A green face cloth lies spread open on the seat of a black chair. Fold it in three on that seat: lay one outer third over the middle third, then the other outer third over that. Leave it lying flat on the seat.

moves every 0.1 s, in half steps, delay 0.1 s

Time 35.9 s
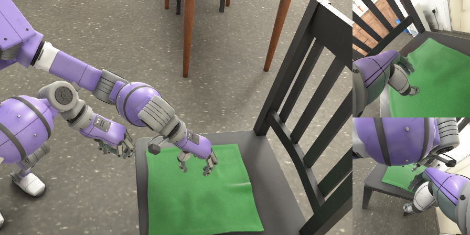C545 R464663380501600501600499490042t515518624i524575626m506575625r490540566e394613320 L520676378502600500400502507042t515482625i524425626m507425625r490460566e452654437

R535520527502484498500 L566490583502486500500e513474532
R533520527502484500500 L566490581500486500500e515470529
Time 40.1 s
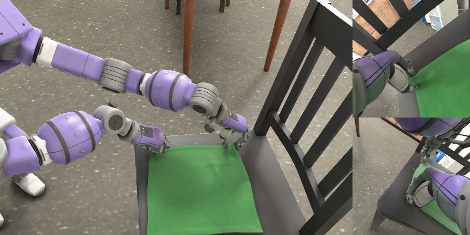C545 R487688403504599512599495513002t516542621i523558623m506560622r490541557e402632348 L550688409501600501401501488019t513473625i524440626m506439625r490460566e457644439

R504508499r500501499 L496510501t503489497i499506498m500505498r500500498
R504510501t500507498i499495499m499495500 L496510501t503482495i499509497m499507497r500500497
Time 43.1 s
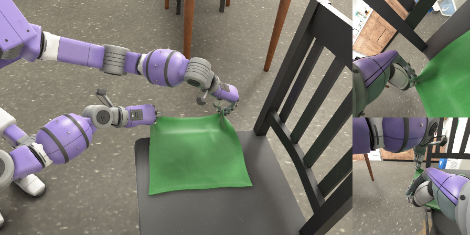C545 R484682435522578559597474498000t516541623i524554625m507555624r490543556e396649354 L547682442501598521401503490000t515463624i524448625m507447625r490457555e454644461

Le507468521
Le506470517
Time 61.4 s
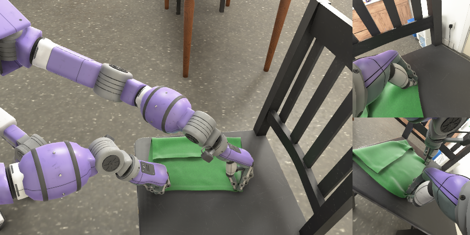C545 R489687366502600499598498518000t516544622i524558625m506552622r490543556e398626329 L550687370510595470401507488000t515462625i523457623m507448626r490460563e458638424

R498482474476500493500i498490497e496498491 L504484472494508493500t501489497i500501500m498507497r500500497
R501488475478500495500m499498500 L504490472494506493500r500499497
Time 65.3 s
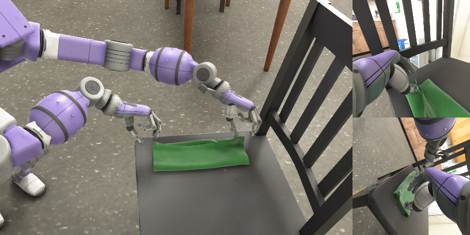C545 R483673405533587463590483539032t515524624i524570625m507571625r490540566e403632350 L557673410513585448404524515034t515477624i524429625m506429625r490460566e456637461

R492426465524516515500t500496500i500504500e505424460 L458426505527486512500
R491430461524516515500e501428461 L458430503527486512500
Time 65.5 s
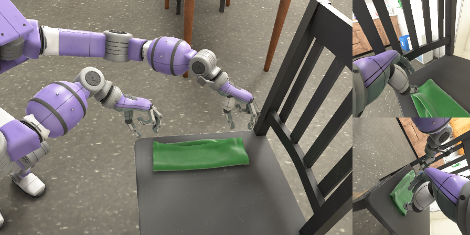C545 R482664403524592470594485531040t515520624i524575625m507575625r490540566e404622346 L552664412512591460402518511040t515480624i524425625m506425625r490460566e456630468

R491438461524516515500e495434458 L456438506527484512500
R491456471519512512500e496456472 L463456508523486511500
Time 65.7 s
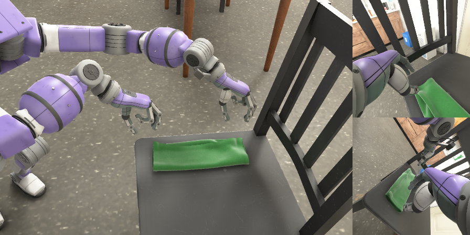C545 R481658399519595475596487526041t515519624i524575625m507575625r490540566e404618343 L549658413511594467401514508041t515481624i524425625m506425625r490460566e456628469

R496478484510508508500e497480488 L479478505514494507500
Re500496500
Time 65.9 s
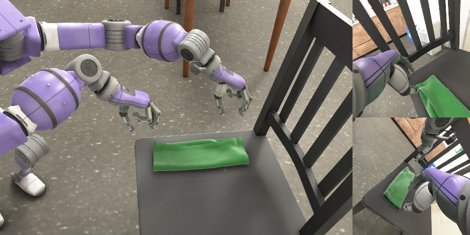C545 R480653397514597482597490520041t515519624i524575625m507575625r490540566e403613340 L545653414509597476401510504041t515481624i524425625m506425625r490460566e456625470

hold
L502500500500500500500
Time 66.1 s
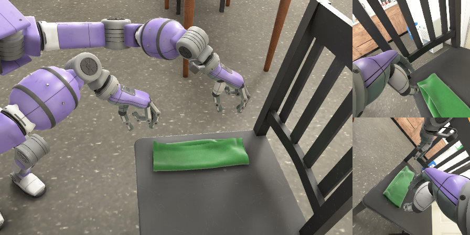C545 R480652396512598483598491519041t515519624i524575625m507575625r490540566e403612340 L544653414508597479400509504041t515481624i524425625m506425625r490460566e456625470

L500500500
hold
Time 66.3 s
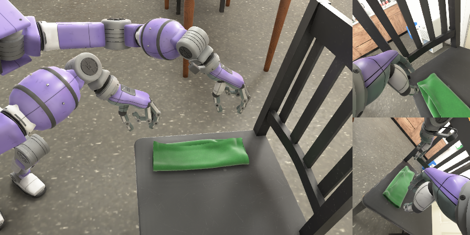C545 R480652396512598483598491519041t515519624i524575625m507575625r490540566e403612340 L544653414508597479400509503041t515481624i524425625m506425625r490460566e456625469

hold
hold
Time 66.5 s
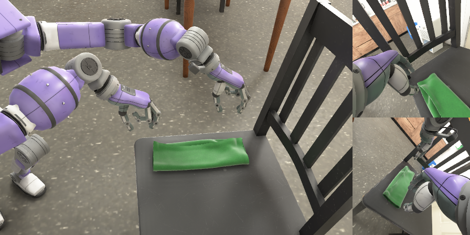C545 R480652396512598483598491519041t515519624i524575625m507575625r490540566e403612340 L544653414508597479400509503041t515481624i524425625m506425625r490460566e456625470

hold
hold
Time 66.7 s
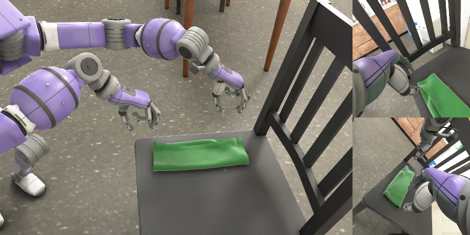C545 R480653396512598483598491519041t515519624i524575625m507575625r490540566e403612340 L544653414508597479400509504041t515481624i524425625m506425625r490460566e456625470

hold
hold
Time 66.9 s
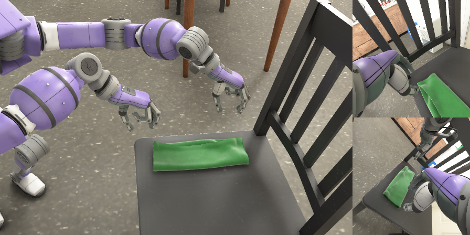C545 R480653396512598483598491519041t515519624i524575625m507575625r490540566e403612340 L544653414508597479400509504041t515481624i524425625m506425625r490460566e456625470

done
